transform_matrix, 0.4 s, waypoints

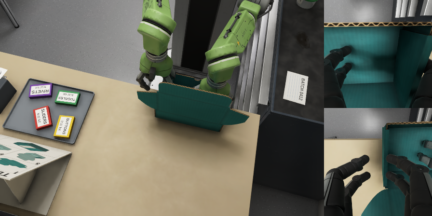R 504 -63 95, 1 0 -100, -3 100 0, 30, tips 18 -23 147, 18 23 147, -18 23 146, -18 -23 146. L 490 124 20, 1 5 -100, 0 100 5, 97, tips 18 56 146, 18 -56 147, -18 -61 147, -18 59 147. Base. Camera 965 71 841, -45 -11 -88, -27 96 2
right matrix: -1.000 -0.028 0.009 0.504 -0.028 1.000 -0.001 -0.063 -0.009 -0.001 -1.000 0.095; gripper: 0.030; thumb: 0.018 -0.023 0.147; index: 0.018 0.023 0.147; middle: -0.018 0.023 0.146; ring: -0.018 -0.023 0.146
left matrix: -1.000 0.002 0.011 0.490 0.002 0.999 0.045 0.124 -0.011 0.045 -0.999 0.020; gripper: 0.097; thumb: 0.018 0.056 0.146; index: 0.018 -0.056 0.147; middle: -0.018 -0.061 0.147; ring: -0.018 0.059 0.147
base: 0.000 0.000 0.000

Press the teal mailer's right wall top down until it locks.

right matrix: -1.000 -0.028 0.008 0.506 -0.028 1.000 -0.001 -0.066 -0.008 -0.001 -1.000 0.087; index: 0.018 0.023 0.146
left matrix: -1.000 0.004 0.001 0.488 0.004 0.998 0.070 0.124 0.000 0.070 -0.998 0.012; gripper: 0.081; thumb: 0.018 0.055 0.147; index: 0.018 -0.051 0.148; middle: -0.018 -0.057 0.148; ring: -0.018 0.054 0.148
